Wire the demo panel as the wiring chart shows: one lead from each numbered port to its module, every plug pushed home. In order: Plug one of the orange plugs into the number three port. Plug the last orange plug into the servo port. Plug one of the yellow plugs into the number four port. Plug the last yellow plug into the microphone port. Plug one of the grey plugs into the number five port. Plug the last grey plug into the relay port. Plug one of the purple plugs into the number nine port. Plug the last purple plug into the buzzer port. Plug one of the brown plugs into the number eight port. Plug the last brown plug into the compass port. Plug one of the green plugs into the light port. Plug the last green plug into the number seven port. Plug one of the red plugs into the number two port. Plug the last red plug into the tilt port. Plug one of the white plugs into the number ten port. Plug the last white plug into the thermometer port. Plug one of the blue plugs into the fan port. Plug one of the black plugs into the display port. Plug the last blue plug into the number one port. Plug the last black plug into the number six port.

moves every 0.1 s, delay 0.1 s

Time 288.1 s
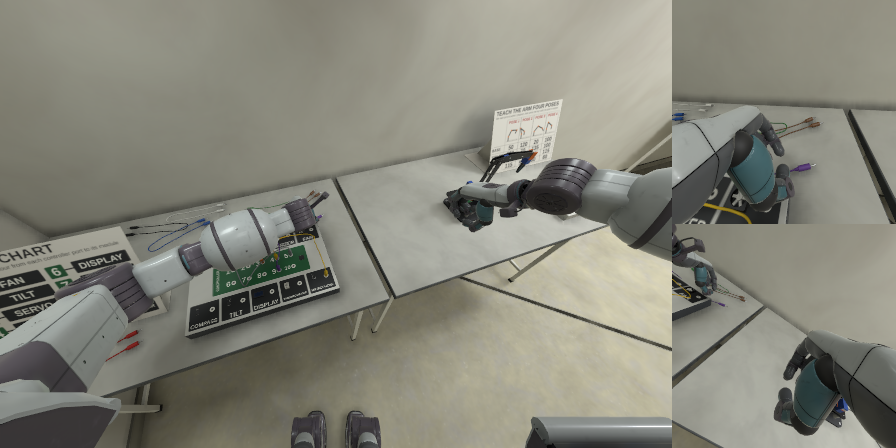C551 R590627358500600500467500594005t524540633i527577636m509554593e668541246 L474669401533589531568500427006t524461633i526423635m509446593e381613295 E500551

L506510509t501502500i500498500
L512520518500499500500
L515526521t500502500
L512524518501498500500e522508509
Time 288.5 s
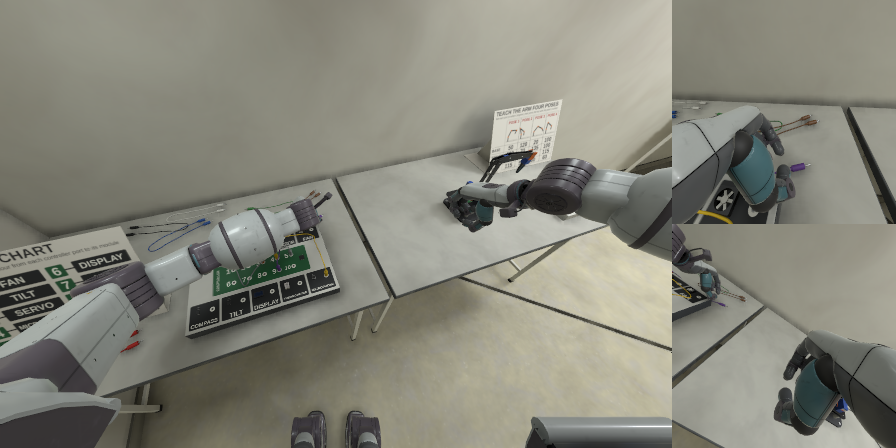C551 R590627358500600500467500594005t524540633i527577636m509554593e668541247 L477674405533589531569499427008t525462633i526421635m509446593e386615297 E500551

L507521511
L503518504
L501514500
L500511500
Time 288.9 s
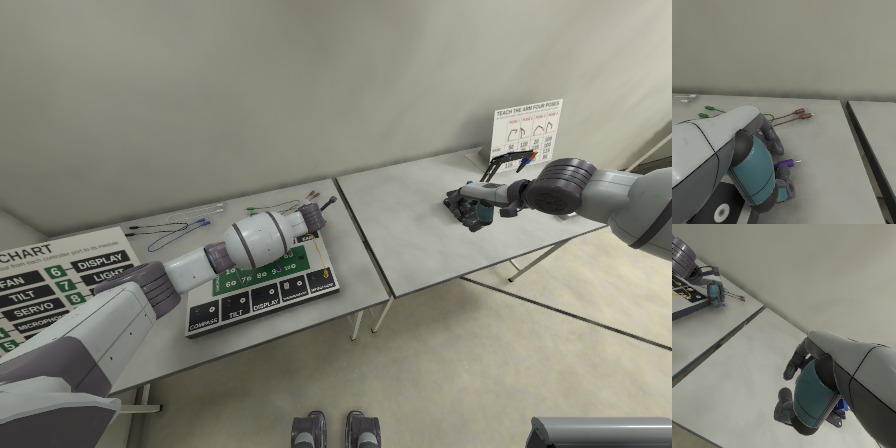C551 R590627358500600500467500594005t524540633i527577636m509554593e668541246 L480683409533589532570500428009t524463633i526421635m509446593e393618299 E500551

hold
L500504500
hold
hold
hold
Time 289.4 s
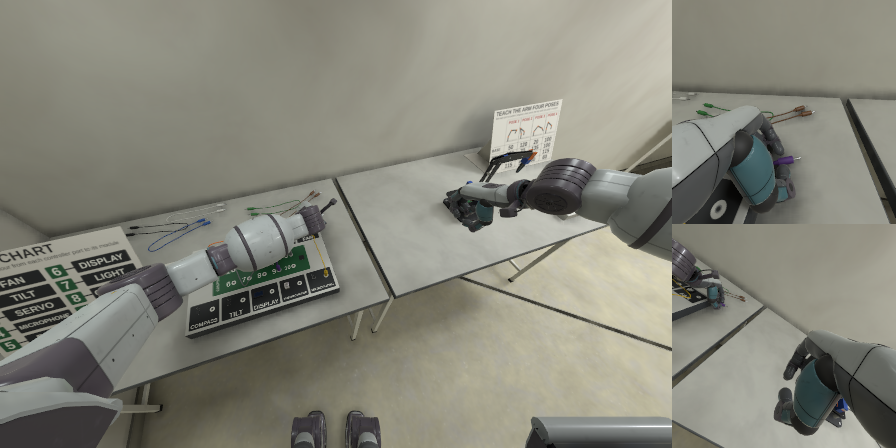C551 R590627358500600500467500594005t524540633i527577636m509554593e668541247 L480684409533589532570500428008t525462632i526421635m509446593e393619298 E500551

Lt499497501i500503500
Lt499495501i500504500
Li500504500
L499503501t499497501i500504501
Li500504501
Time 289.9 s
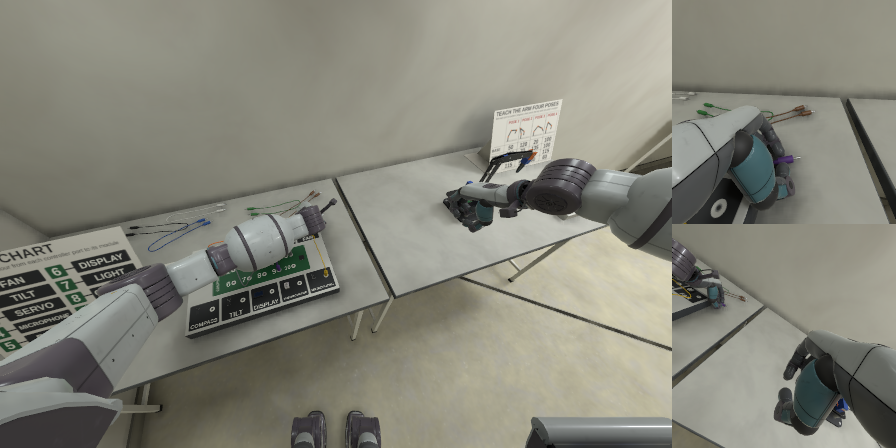C551 R590627358500600500467500594005t524540633i527577636m509554593e668541247 L480684409533589532570500428003t525458632i527425635m509446593e393619298 E500551

Lt499498500i501505500
Lt499497500i501505500
Lt499500500i500502499
Lt500496498i501504497m500500497
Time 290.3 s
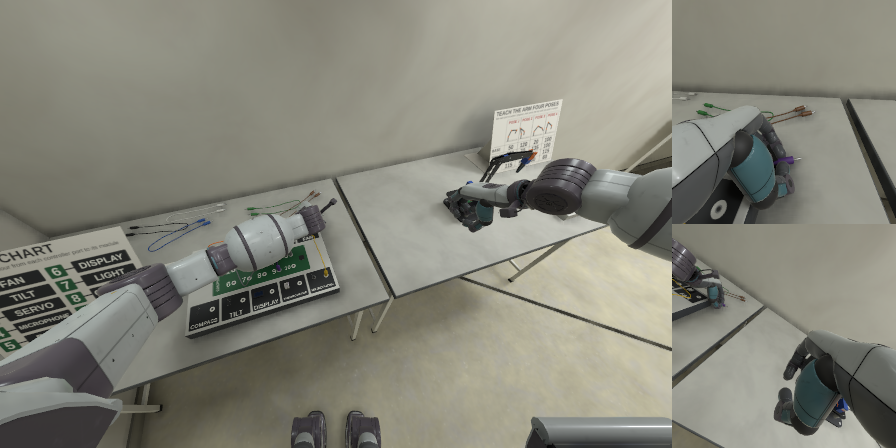C551 R590627358500600500467500594005t524540633i527577636m509554593e668541247 L480684409533589532570500428000t525457633i527429636m509446593e393619298 E500551

Lt500493496i501507495m500501496
L500501500t500491496i501508495
L499496501t500491497i501509496m500500496
L499489501m500500496
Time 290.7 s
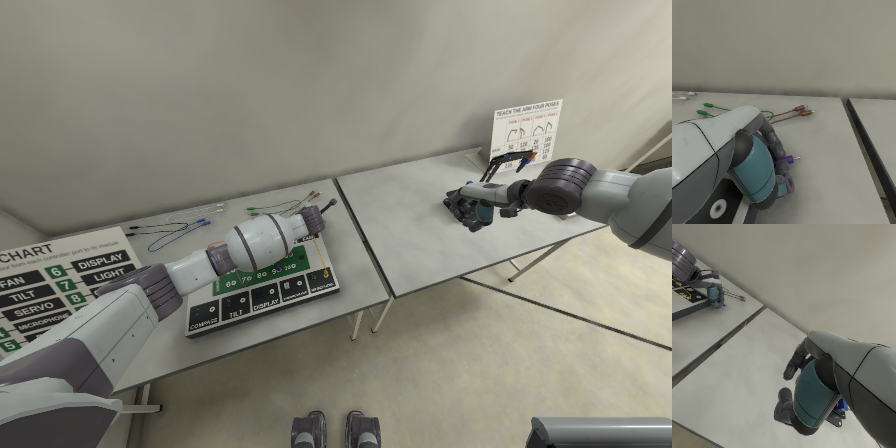C551 R590627358500600500467500594005t524540633i527577636m509554593e668541246 L480685409533589532570500428000t525456632i527430634m509446589e393619298 E500551

L500482501t500493497i501507497m500500496e495492504
L500479500t500496498i501504498m500500496e494490505
L500478500t500497499i500503499m500500496
L500481499m500500496
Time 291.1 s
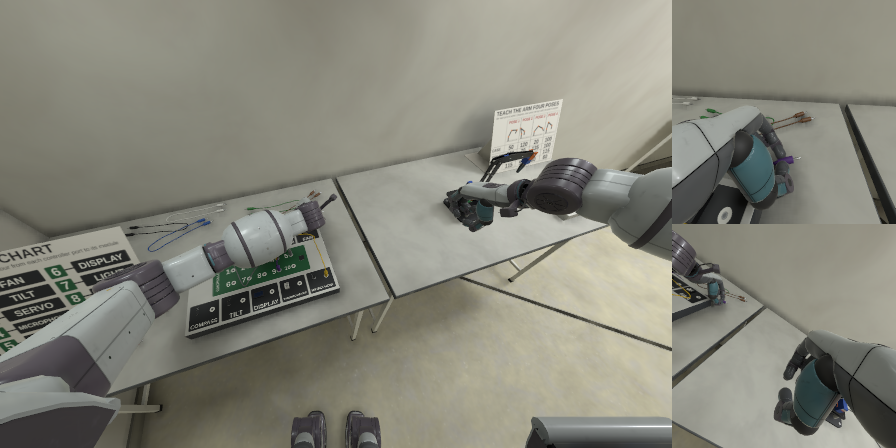C551 R590627358500600500467500594005t524540633i527577636m509554593e668541246 L480678409533589532570500428000t525456633i527430635m509446584e392617299 E500551

L501488500m500500497
L500495500t501495498i501504498m500499498
L500499500
Lm500498499
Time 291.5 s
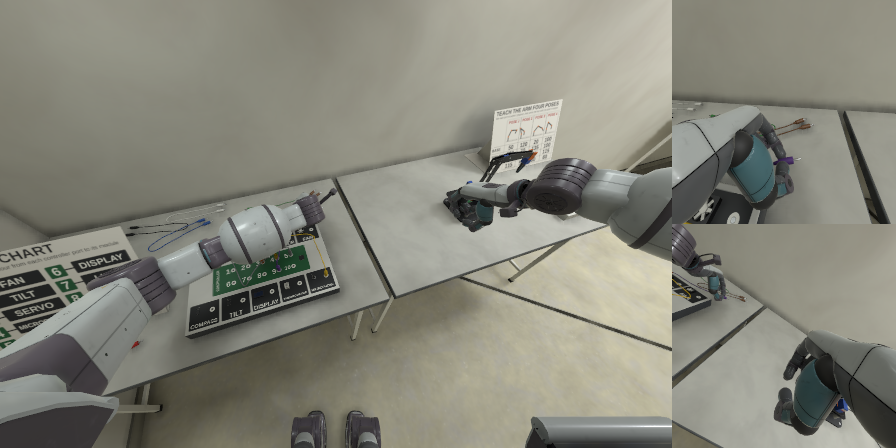C551 R590627358500600500467500594005t524540633i527577636m509554593e668541246 L480673409533589532570500428000t525456633i527430635m509446580e391615300 E500551

hold
hold
R484503510499495500500 L499486499496504505500
R468506520499490499500 L497473498493507509500e494479516
R460507526499488499500 L496467499491509511500i501505498e494473519
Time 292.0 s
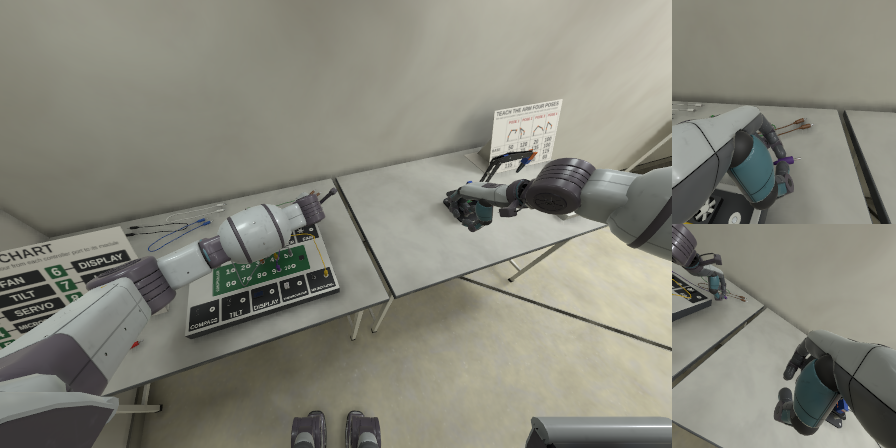C551 R588628359500600500465500594005t524540633i527577636m509554593e667541249 L479671409531590530569500427000t525456633i527430635m509444579e390614301 E500551

R462509524499488500500 L495475497490509512500t501494497i501506497e497476518
R466506522500487501500 L495476496491509512500t501493497i501507497e499477517
R470505518501487501500 L495477494491509513500t501492496i501508496
R472504517502487501500e485496532 L494479492492508513500t501493497i501506497
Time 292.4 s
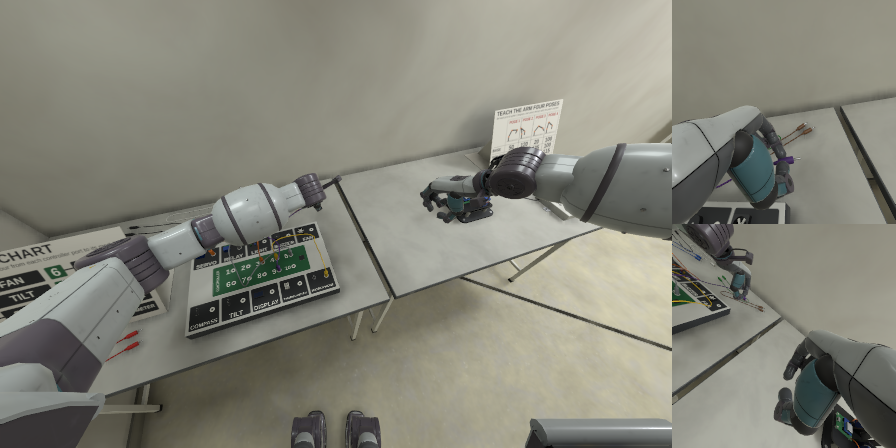C551 R573631368501600498449502586005t524540633i527577636m509554593e662539268 L477660407519597516559502419000t525456633i528431635m509444579e389604308 E500551

R472505516502487501500e485496530 L493482491492508514500t501491497i501507497
R473505517502487502500e485498528 L490487490493508514500t501492497i501506497
R474506516502488502500e486501526 L489490490493509514500t501492496i501507496
R475505516503488503500e486503524 L489492488494508514500i501506497m500500499
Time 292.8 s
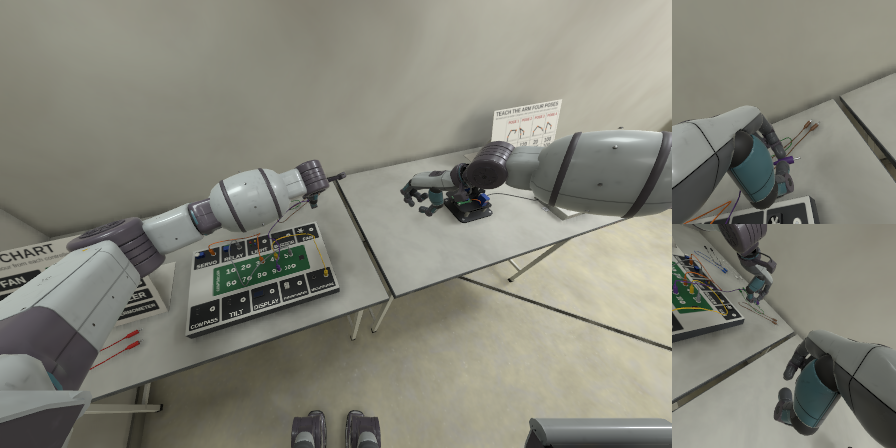C551 R561633376500600500433500575005t524540633i527577636m509554593e655537282 L473653403501600505548504413000t525456633i527431635m509444579e388597313 E500551

R476504515503488503500e487504521 L489492488494508514500i501507496
R477503514504488503500e487506519 L489492488495508515500t501491496i502508496
R477504513504488503500e488509518 L489496487495508515500t501490495i502509495
R478505514504488504500e489513516 L489499486495508515500t501493497i501506497
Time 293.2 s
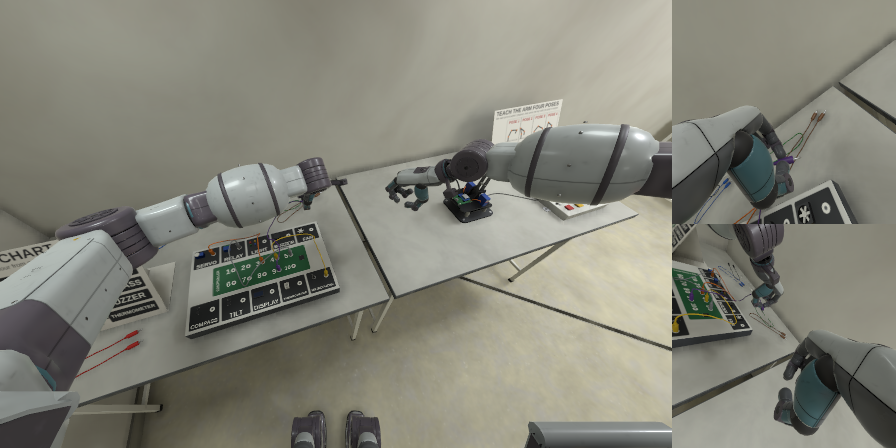C551 R551634382496600504422494562005t524540633i527577636m509554593e649539291 L468649398481598499537506407000t525456633i527431635m509444578e387591316 E500551

R478504514504489504500 L488498487496508515500t501494497
R478503514505489505500 L488496488497507516500t501495497i501504498
R478505513505489505500 L488499486497507516500t501496498
R479506513505489505500 L489501485497507516500t501495497i501504498
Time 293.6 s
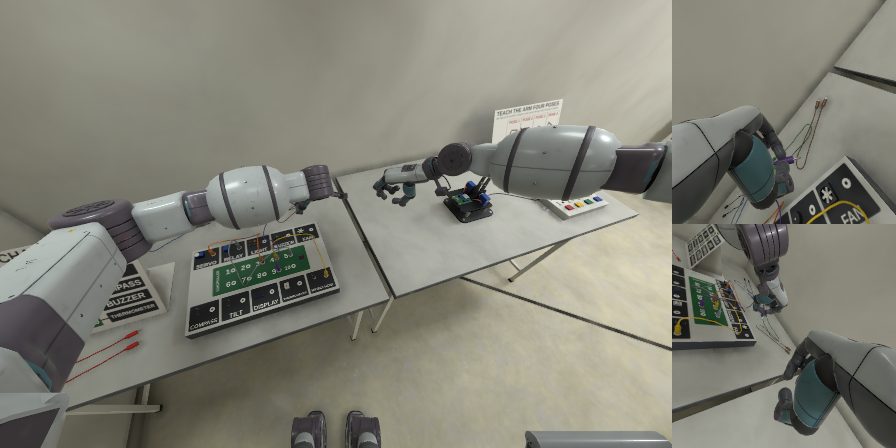C551 R541636388490599509413487547005t524540633i527577636m509554593e645545297 L462648392460592498525508403000t525456633i527431635m509444578e386587317 E500551

R479504513505489506500 L488501486498507516500t500495498e499490504
R479504513506490506500 L487502486499507516500
R479505513506490506500 L486505484499507516500
R478505513506490507500 L487509483499507517500
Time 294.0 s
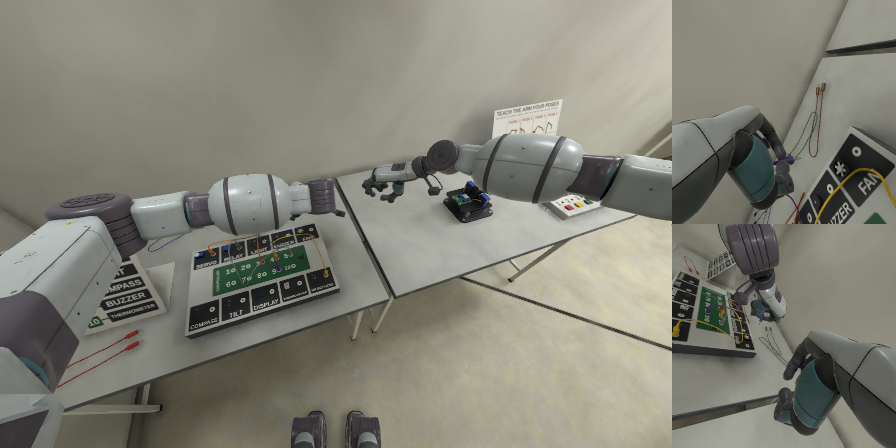C551 R532638394481597513408477532005t524540633i527577636m509554593e640556301 L456648387440580501512510401000t525456633i528430635m509444578e386584318 E500551

R478504513507490507500e485529508 L487514485500507517500
R478505513507491508500e484528508 L491523489500507516500t501493497i500505498
R478504514507491508500e482530507 L494529492501506514500t501495498i500504499
R478506514507491508500 L498531496
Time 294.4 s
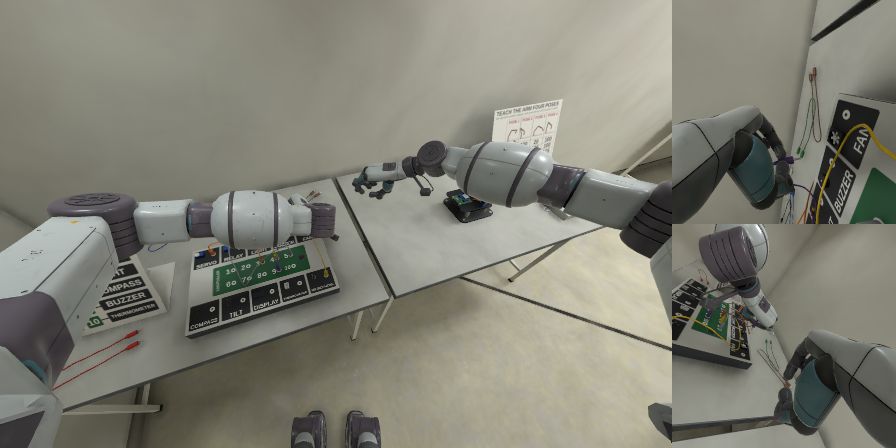C551 R522639399469593518407466516005t524540633i527577636m509554593e634568305 L450653381424564508499512401000t525456633i527430635m509444578e386584319 E500551

R478505515507492508500 L499526499500501503500i501504498
R477505514507493509500 L500516500t501494497i501505497e505505501
R476506514507493509500 L500508499t501495498i501504498
R475506515507492509500 Li501505498
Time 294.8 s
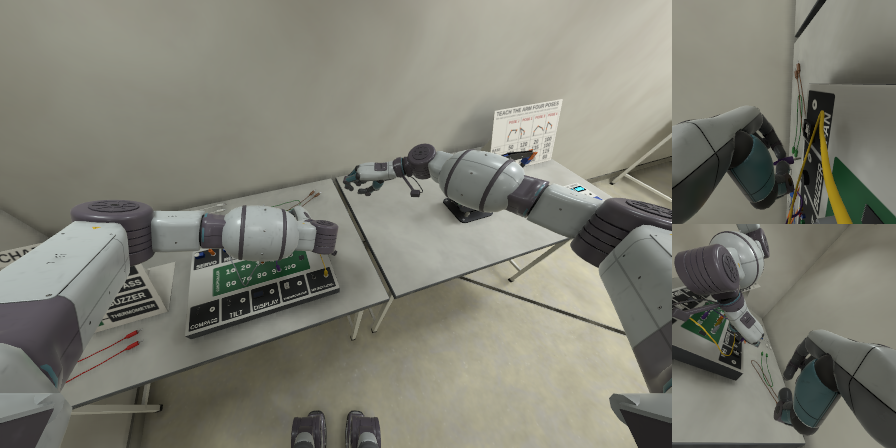C551 R512640405456587522411455501005t524540633i527577636m509554593e625581308 L449663380419558511496512401000t525456633i527430636m509444578e390589319 E500551

R474505516507493510500 L500501500i501504498
R473506516507493510500
R473507517508494510500e458533507
R471506518508494511500e451535507
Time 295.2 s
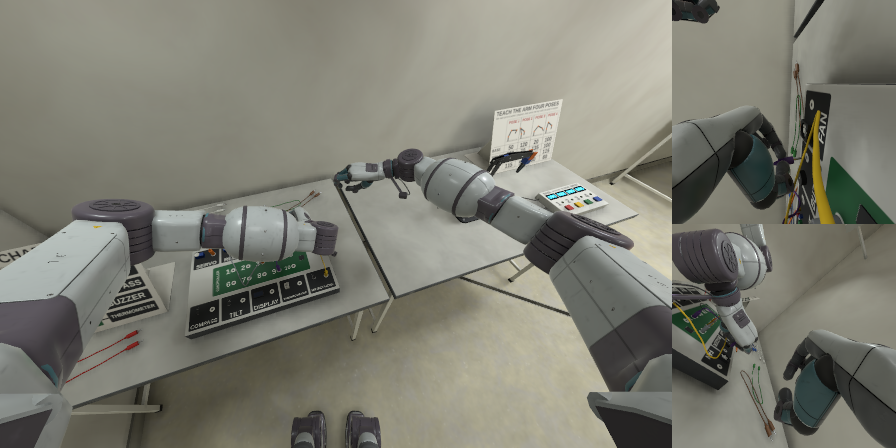C551 R501642411442578524419443487005t524540633i527577636m509554593e611594311 L449664380420558511496512401000t525456633i528430636m509444578e390589319 E500551

R469509518507495511500e445530509
R465509521507495511500e438521515
R462507524507496510500e430512518
R463508522505497507500e433503519
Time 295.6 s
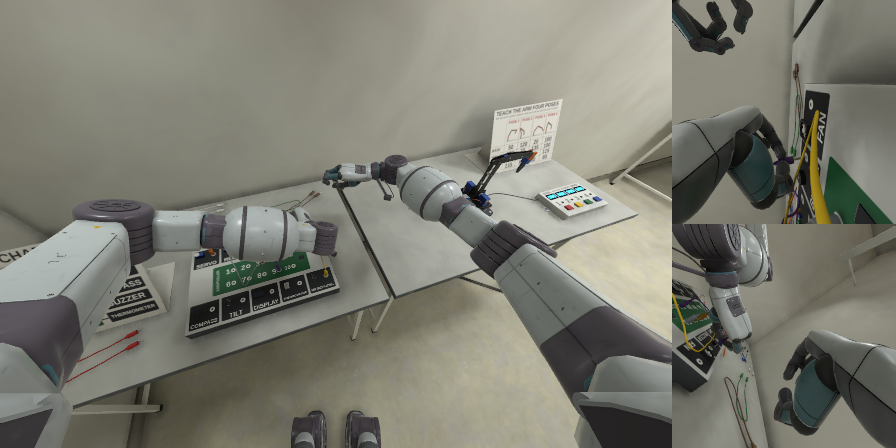C551 R488644420428565526430433474005t524540633i527577636m509554593e589606316 L449664380420558511496512401000t525456633i528430636m509444578e390589319 E500551

R467508519503498504500e445494518
R480503513e467492513
R491502505e486495505
R499499502500501500500e498498501
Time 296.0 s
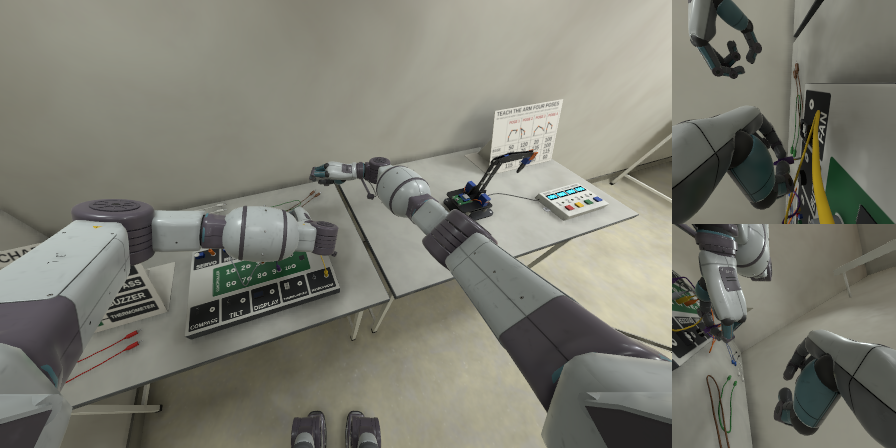C551 R475646427422557526437429468005t524540633i527577636m509554593e566604323 L449664380420559511496512401000t525456633i528430636m509444578e390589318 E500551

hold
hold
hold
hold
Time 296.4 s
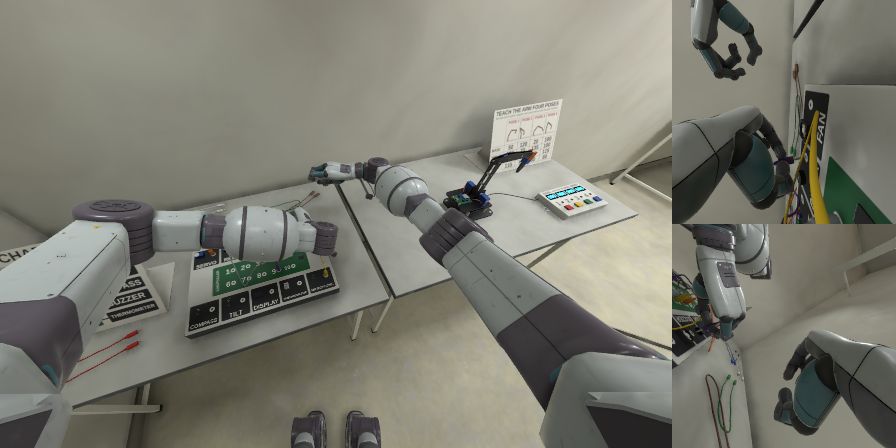C551 R474646427422557526437429468005t524540633i527577636m509554593e565604324 L449664380420558511496512401000t525456633i528430636m509444578e390589319 E500551

hold
hold
hold
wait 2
L502501499498500500500
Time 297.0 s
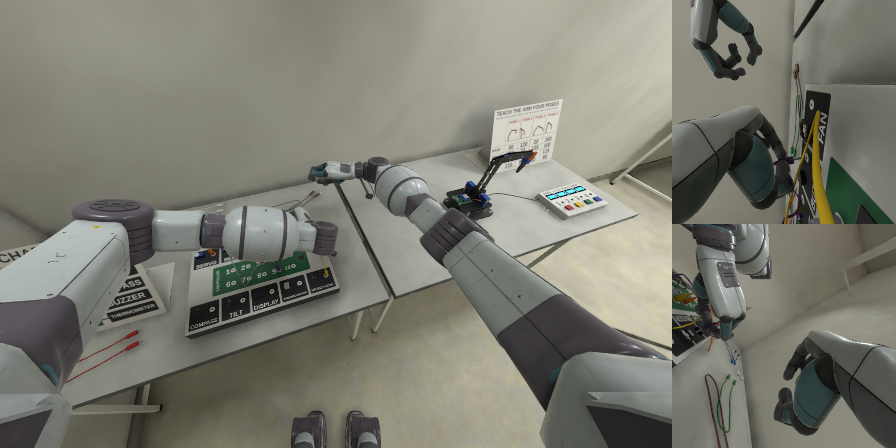C551 R474646428422557526437429468005t524540633i527577636m509554593e565604323 L449664380420558511496512401000t525456633i528430636m509444578e390589319 E500551

L503503499496500500500
L503504499
L501504500
L501504500
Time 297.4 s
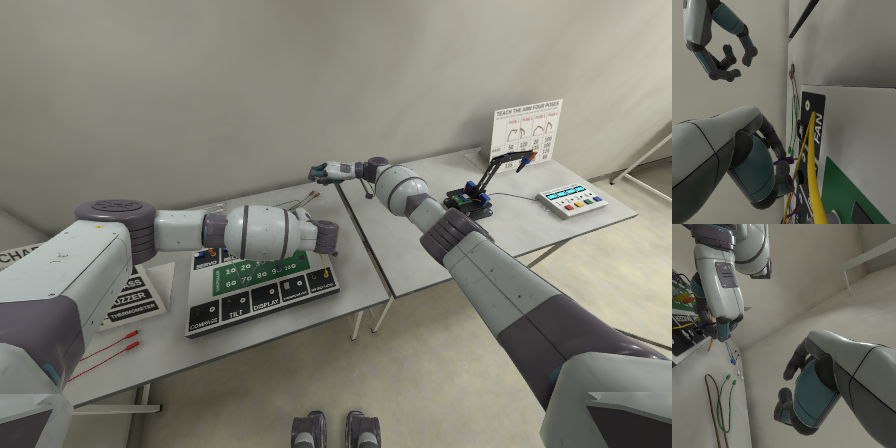C551 R474646428422557526437429468005t524540633i527577636m509554593e565604324 L450665380419559509496509400000t525456633i528430636m509444578e391589319 E500551

L501504500
L503504500
L504503500
L504502500
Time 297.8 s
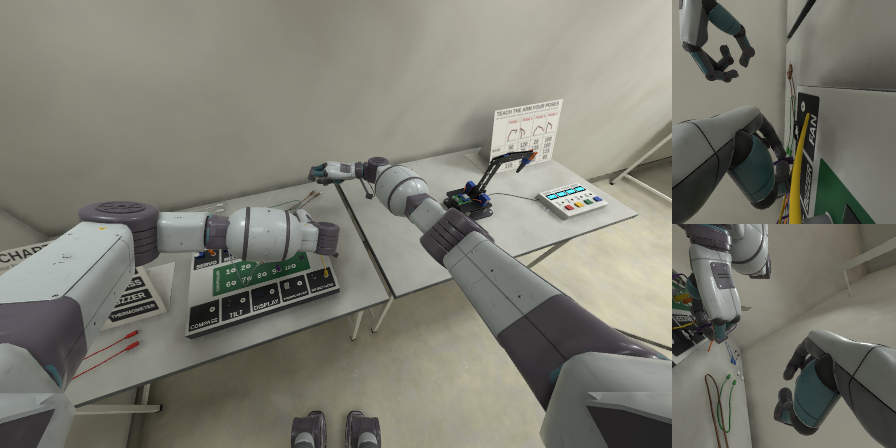C551 R474646428422557526437429468005t524540633i527577636m509554593e565604324 L451667380420559509496509400000t525456633i528430636m509444578e392590319 E500551

L503501500t502494497i500505498
Lt502493497i501506497
L500501500t502492496i501507496
Lt502493497i501506497
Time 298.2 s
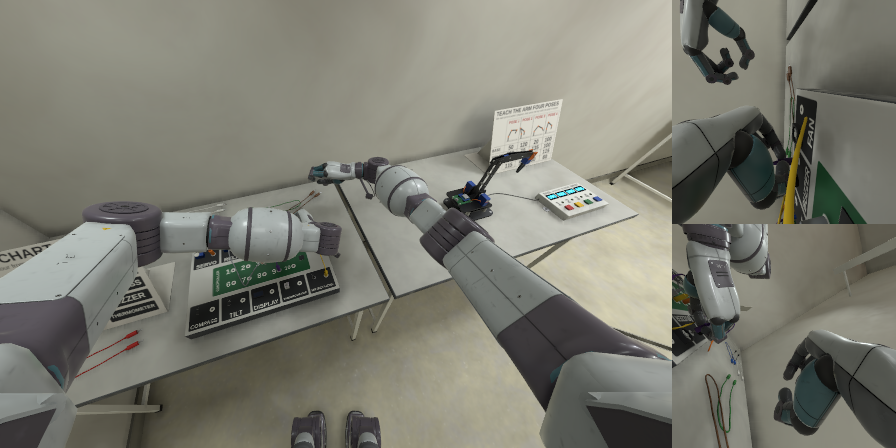C551 R474646428422557526437429468005t524540633i527577636m509554593e565604324 L452667380420559509496509400000t525456633i527430636m509444578e392591319 E500551

L500501500t502492496i501507496
Lt502491496i501508496
Lt503490495i502509495
Lt503488494i503512494m500500501
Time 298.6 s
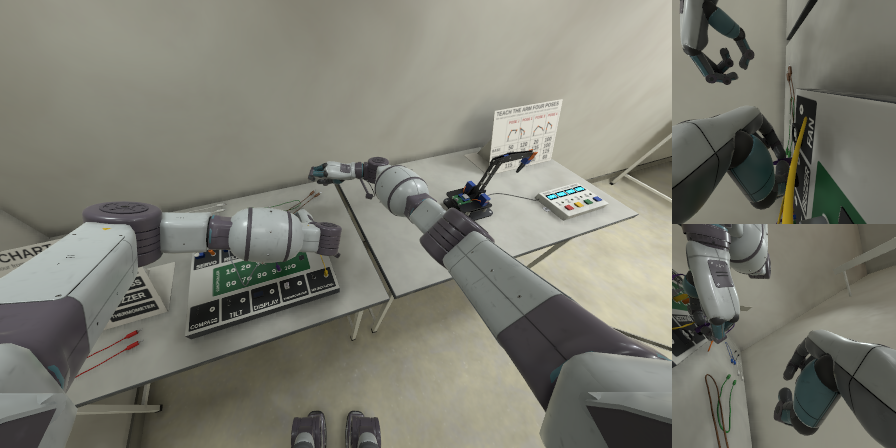C551 R474646428422557526437429468005t524540633i527577636m509554593e565604324 L452667380420559509496509400000t525456633i527430636m509444578e393591319 E500551

L502503501498500500500t503483491i503516491
L503505501497500501500t503482490i503517490
L502507501t503481490i501519489
L500508500
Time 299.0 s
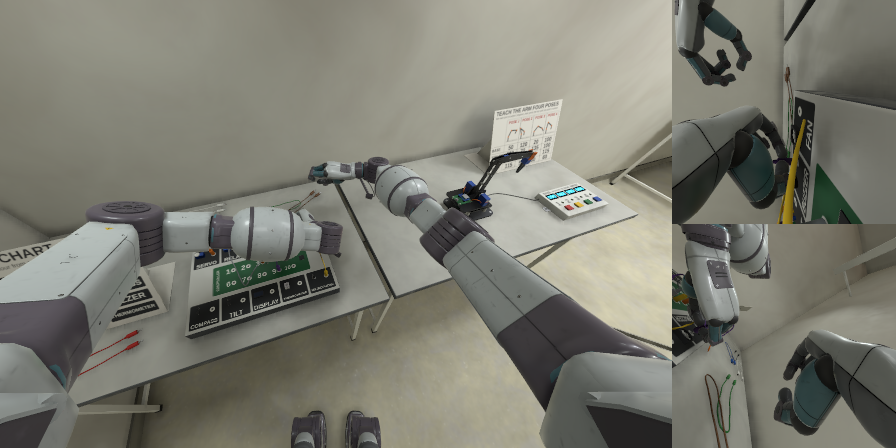C551 R474646428422557526437429468005t524540633i527577636m509554593e565604324 L453668380419558507496506400000t523455633i528430637m509444579e394591320 E500551

L498509500t506482490i504519488
L498509500
L498510500t504482491i504520487
L499510500
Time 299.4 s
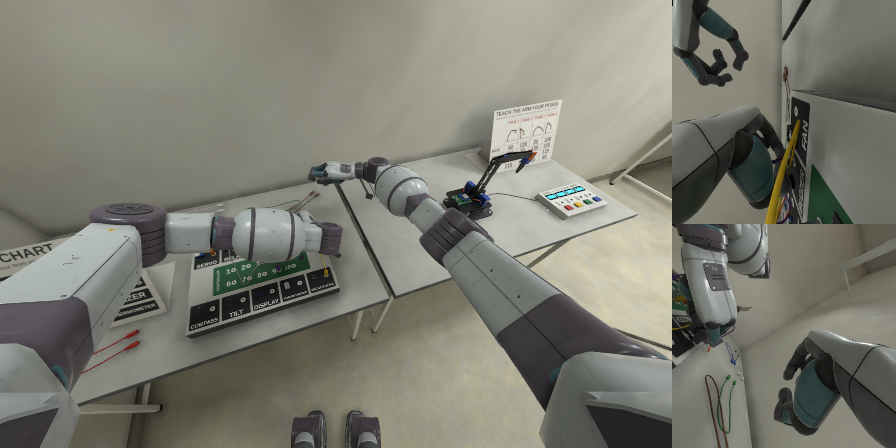C551 R474646428422557526437429468005t524540633i527577636m509554593e565604324 L452669381419558507496507400000t522455632i527430637m509444579e394592320 E500551

L499510500
hold
L499507500
hold
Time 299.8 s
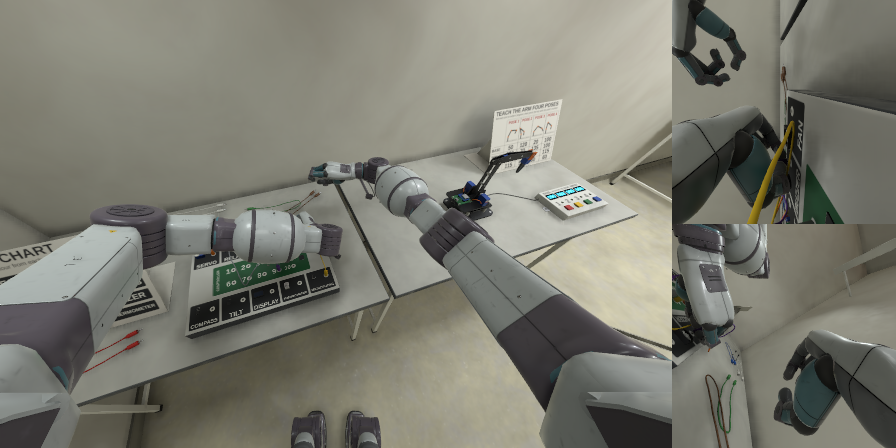C551 R474646428422557526437429468005t524540633i527577636m509554593e565604324 L452671380419558507496506400000t520454632i527430637m509444579e394593320 E500551

L500503501
L501499501
hold
L501499501
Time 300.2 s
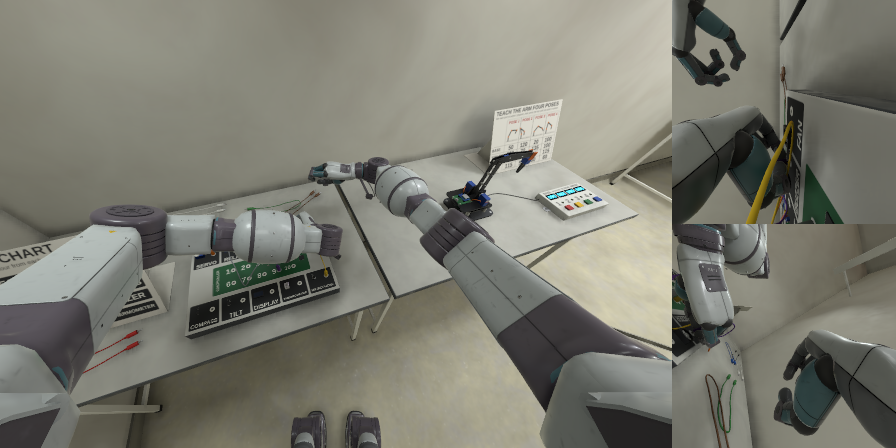C551 R474646427422557526437429468005t524540633i527577636m509554593e565604323 L452670380419558507496506400000t521455633i527430637m509444579e394593319 E500551

L501499500
hold
hold
Lt505481490i504520487
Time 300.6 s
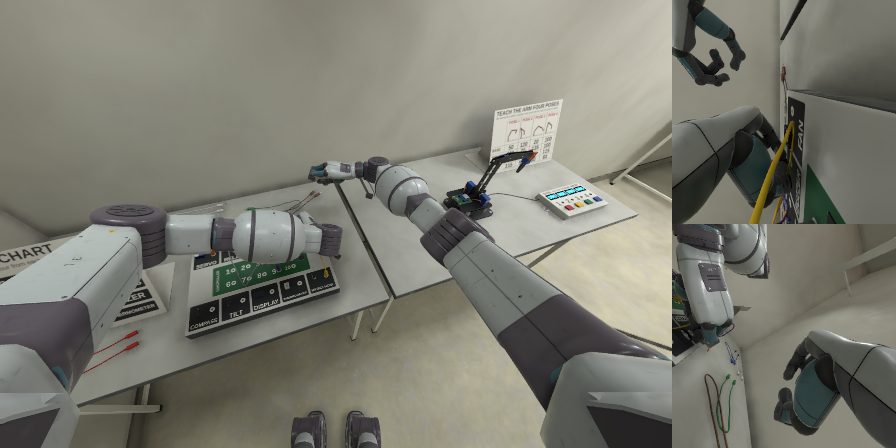C551 R474646428422557526437429468005t524540633i527577636m509554593e565604323 L452670380419558507496506400000t521455633i527431637m509444579e394593319 E500551

hold
hold
hold
Lt505483491i503517489m500501501
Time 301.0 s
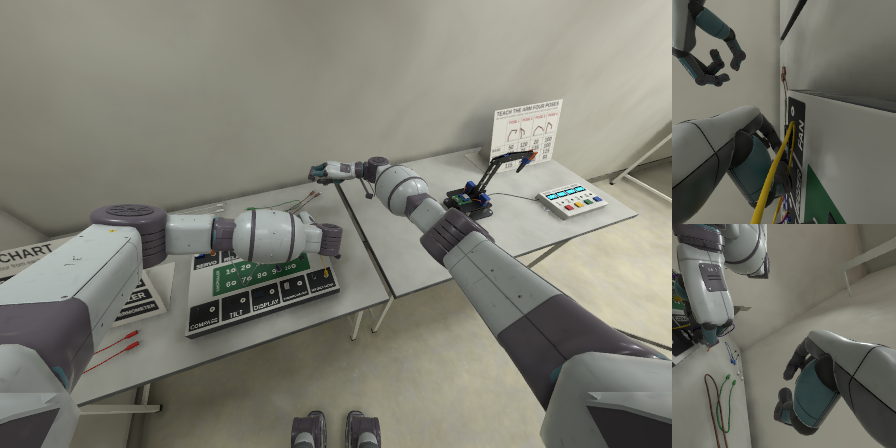C551 R474646428422557526437429468005t524540633i527577636m509554593e565604324 L452670380419558507496506400000t521455634i528431637m509444579e394593319 E500551

L500500500t504492496i501507494m500501506
Lt503502499i499496497m500502510
L499500500t503505500i499492498m500500507
L498498500t502506500i499492499m500500507e499495502
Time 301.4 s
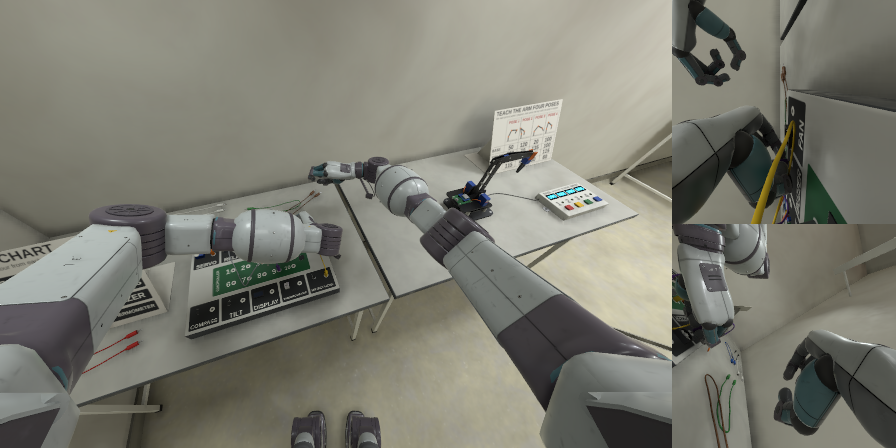C551 R474646428422557526437429468005t524540633i527577636m509554593e565604324 L452670380419558507495506400000t523456633i527429635m509446587e394593319 E500551

L497495500i499495501m500500505
L496492501501500500500t500502500i500499500
L496492500i500501500
L496492501t500499500i500501500
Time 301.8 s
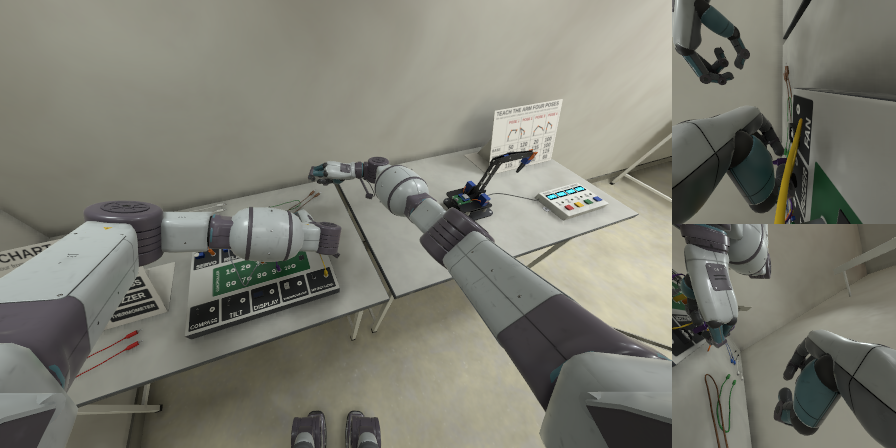C551 R474646428422557526437429468005t524540633i527577636m509554593e565604324 L451668380419558508495507400007t524461633i526422635m509446592e393591319 E500551

L497492501
L498496501500500499500
L499499500
L500500499500500500500
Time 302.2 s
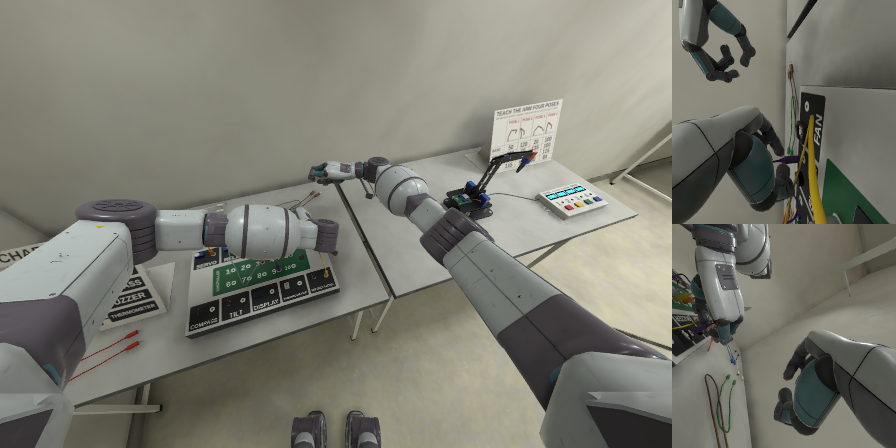C551 R474646428422557526437429468005t524540633i527577636m509554593e565604324 L450665380420559508495507400005t524460633i526423635m509446592e391589319 E500551

L500500499
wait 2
Lt500497500i500503500
Lt500496500i501505500
Lt500496500
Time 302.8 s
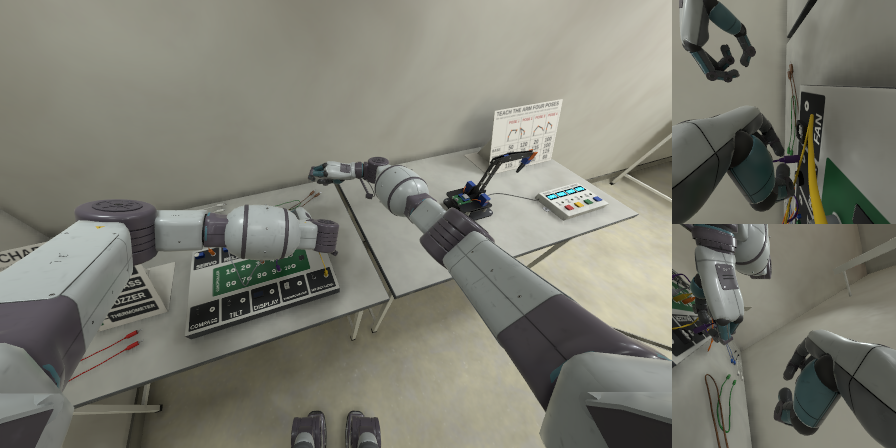C551 R474646428422557526437429468005t524540633i527577636m509554593e565604324 L450665380419559508495507400004t524460633i526424635m509446592e391589319 E500551

Lt500497500i501505500
Lt500497500i500505500
Lt500501500i499500500
Lt501495497i501505497m500500499
